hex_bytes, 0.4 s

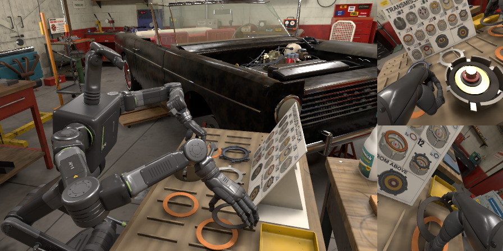R 113 561 632, 7 99 -8, 88 -10 -47, 96, tips 15 -20 118, 21 113 121, 4 113 122, -12 109 120, -28 104 102. L 15 580 1052, -9 95 -29, -96 0 28, 0, tips 17 -40 106, 19 -50 107, 7 -44 68, -10 -41 60, -21 -41 55. Base. Camera 642, -1 40 92, 100 3 0

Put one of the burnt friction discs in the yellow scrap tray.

63EA8D8497797DF8ED000800800800800800800800800800800800800800800800800800800800800800FFF800800800800800800800800800800800800800800800800800800
